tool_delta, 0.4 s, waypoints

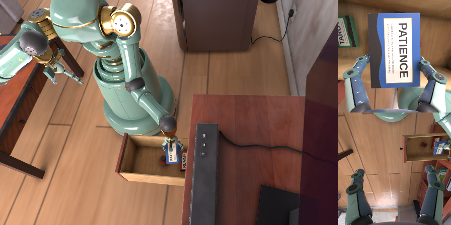R -428 548 476, 0 100 0, 99 0 -13, 83, tips 0 -50 96, 0 49 97. L -122 932 364, -1 97 -25, -100 0 6, 59, tips 0 36 96, 0 -34 97. Camera 1337, -13 85 51, 99 15 0

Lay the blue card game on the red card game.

R500500500 L483471562497501512485t500472495i500541486
